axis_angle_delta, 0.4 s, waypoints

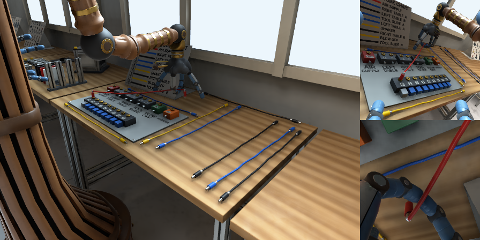R 597 -149 71, 0 0 -100, 90 43 0, 0, tips 0 -7 163, 124 0 173, 0 7 163, -125 0 173. L 123 297 244, 84 -55 1, -19 -26 95, 195, tips 0 110 179, 110 0 179, 0 -109 179, -109 0 179. Camera -220 -1006 505, 63 64 -44, 72 -70 0

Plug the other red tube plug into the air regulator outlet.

right position: 0.0 0.1 0.0; rotation: 0.31 -0.90 0.29 0.1; thumb: 0.0 0.2 -0.2; index: 0.6 0.0 -0.3; middle: 0.0 -0.3 -0.2; ring: -0.6 0.0 -0.4
left position: 0.0 0.0 0.0; thumb: 0.0 0.1 0.0; index: 0.0 0.0 0.0; middle: 0.0 0.0 0.0; ring: -0.1 0.0 0.0
